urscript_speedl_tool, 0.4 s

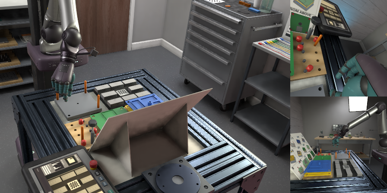R -253 683 1036, 0 100 -3, -13 -3 -99, 14, tips 15 26 124, 15 67 125, 7 44 74, -10 41 66, -21 39 59. Base. Camera 1643, 5 53 84, 100 -9 0

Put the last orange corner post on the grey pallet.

speedl(in_tool([0.111, 0.119, 0.000, 0.03, -0.02, 0.30]), a=5)
rq_move(219)
set_thumb([0.000, 0.000, 0.000])
set_index([0.000, 0.000, 0.000])
set_middle([0.000, 0.000, 0.000])
set_ring([0.000, 0.000, 0.000])
set_little([0.000, 0.000, 0.000])
set_base([0.000, 0.000, 0.000])
